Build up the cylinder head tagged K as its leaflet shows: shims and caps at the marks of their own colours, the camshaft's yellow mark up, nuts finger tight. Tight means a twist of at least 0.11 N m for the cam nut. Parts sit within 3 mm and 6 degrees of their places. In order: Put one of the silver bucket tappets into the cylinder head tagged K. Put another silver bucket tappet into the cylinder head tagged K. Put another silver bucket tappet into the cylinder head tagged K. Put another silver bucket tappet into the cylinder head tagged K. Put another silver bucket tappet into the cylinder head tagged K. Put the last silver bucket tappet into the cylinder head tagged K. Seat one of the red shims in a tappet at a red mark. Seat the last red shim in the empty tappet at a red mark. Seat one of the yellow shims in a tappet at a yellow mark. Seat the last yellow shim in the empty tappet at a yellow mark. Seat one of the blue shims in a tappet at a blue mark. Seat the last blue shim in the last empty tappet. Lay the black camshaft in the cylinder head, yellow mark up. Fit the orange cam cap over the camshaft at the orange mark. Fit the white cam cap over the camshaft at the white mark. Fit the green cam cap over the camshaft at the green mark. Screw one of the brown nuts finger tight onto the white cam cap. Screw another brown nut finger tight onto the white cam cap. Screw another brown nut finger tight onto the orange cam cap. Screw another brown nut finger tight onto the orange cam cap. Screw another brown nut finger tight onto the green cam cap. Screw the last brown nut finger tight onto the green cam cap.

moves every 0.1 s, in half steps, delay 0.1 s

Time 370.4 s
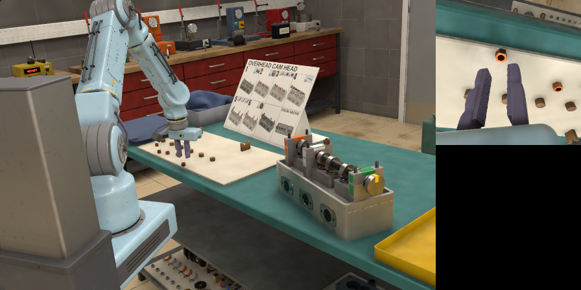C518 R456621598500600500412500547020e428504558

R498514496
R498516496
R498520496
R498520499
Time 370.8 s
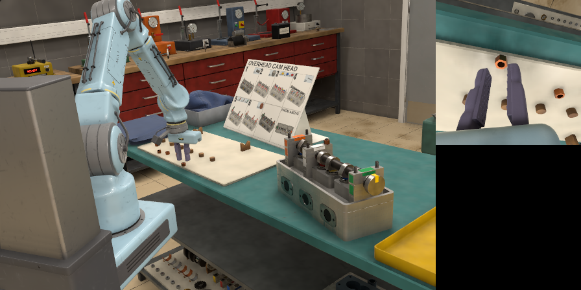C518 R455624597500600500411500546020e428506560

R500516500
R501510498
R503508497
hold
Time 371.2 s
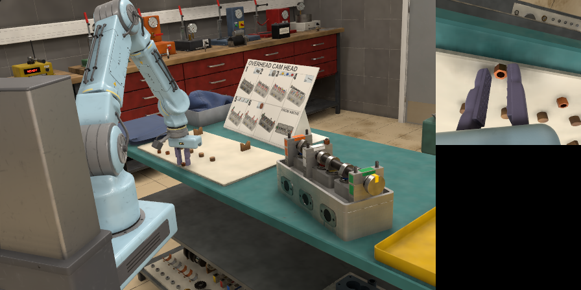C518 R455627597500600500411500546020e429508561

hold
R500500500500500500480
hold
hold
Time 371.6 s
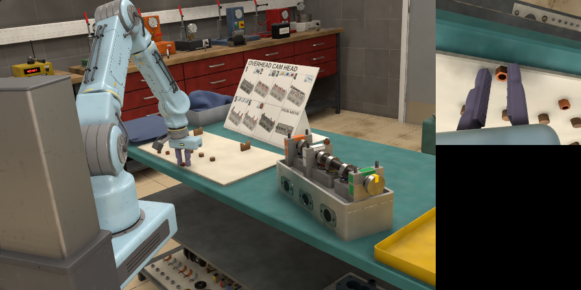C518 R456628597500600500411500546013e429508561

hold
hold
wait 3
R500490500
R500478500
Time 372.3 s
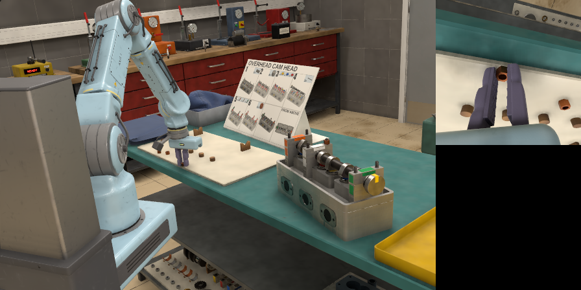C518 R456628597500600500411500546012e429508561

R501462498
R503454497500498500500e485472477
R512450489500490500500
R522452479500482500500
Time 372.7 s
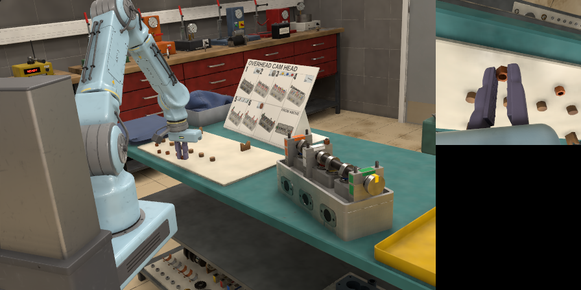C518 R456619596500600500411500545012e427502556

R540454468500474500500
R546458463500468500500
R547460459500464500500
R548458457500464500500
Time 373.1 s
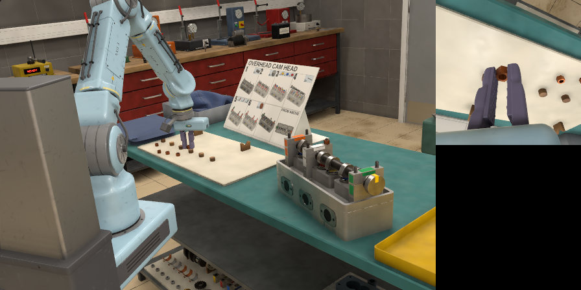C518 R465609589500600500403500525012e435494547

R548460457500464500500
R550460458500464500500
R551460457500464500500
R550460455499466502500
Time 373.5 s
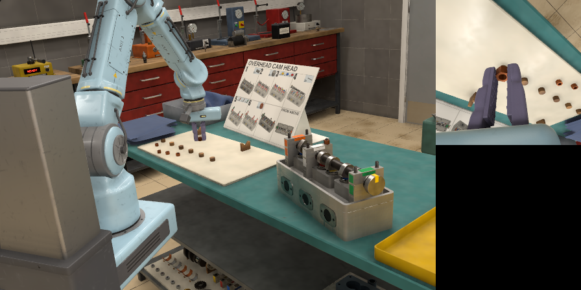C518 R475600580500600501400500498012e442487536

R550462455499466502500
R550462458500466500500
R551464457500464500500
R551468457500464500500
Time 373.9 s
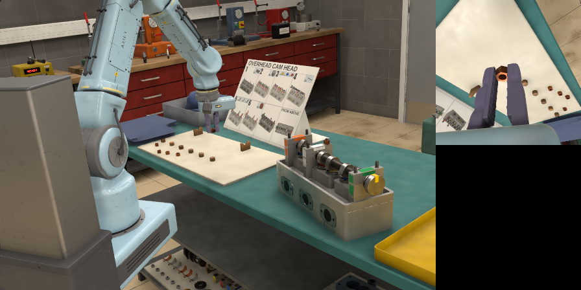C518 R486592571500600500404500472012e448483526

R551472457500466500500
R553474455500466500500
R557476453500466500500
R560478449500464500500e520496473
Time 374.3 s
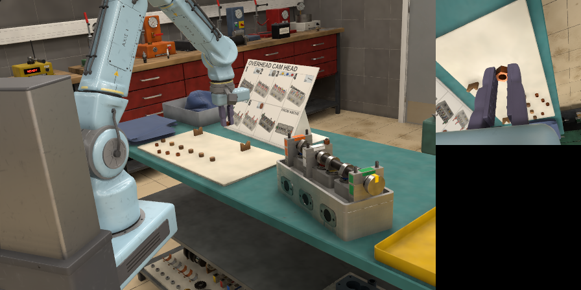C518 R498586561500600500415500448012e453481518

R567480444500464500500
R571484439500464500500
R574490439500466500500
R575494437498466499500
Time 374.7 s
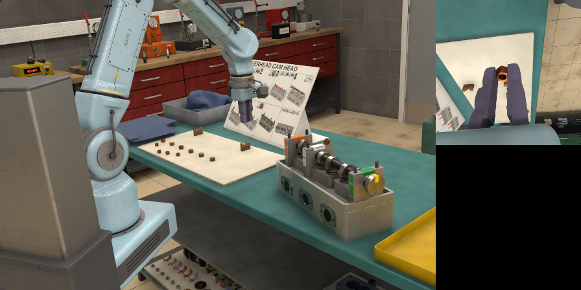C518 R512582548500600500432500427012e459481513

R575496437498466499500
R574500439500466500500
R575502437500466500500
R571502439500466500500
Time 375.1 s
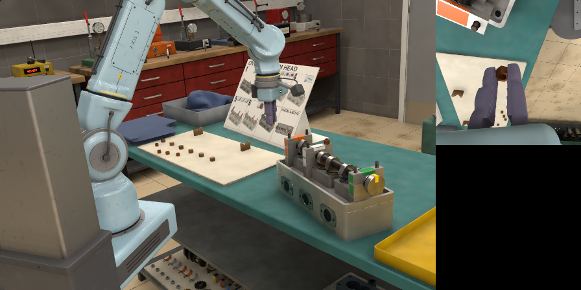C518 R529581535500600500453500412012e469484507

R564506441501468498500
R553514442501474498500
R540518448500482500500
R526520456500488500500e529512472
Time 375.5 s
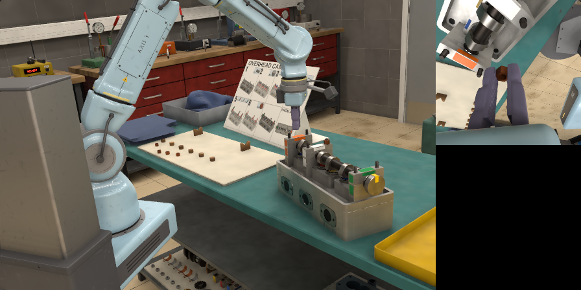C518 R542583522500600500473500404012e477487501

R515518469500492500500e521508471
R509514476500496500500e515506479
Re506502489
R500502497
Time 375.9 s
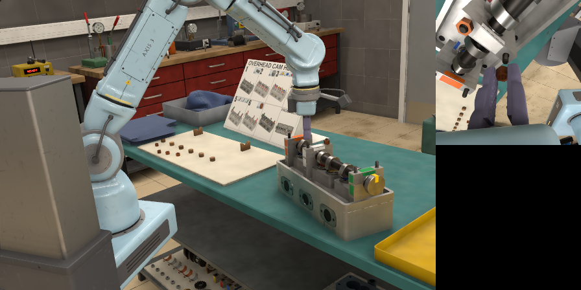C518 R545587516500600500478500403012e481489497

hold
hold
hold
R500502500500498500500
R501504498
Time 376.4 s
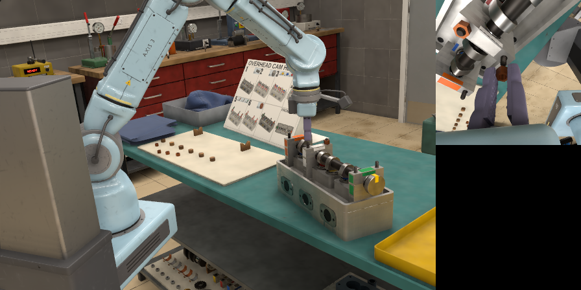C518 R545587516500600500478500403012e481489497

R501508498e506502492
R500508500e507504488
R500508500e506504492
R500506500e504502498
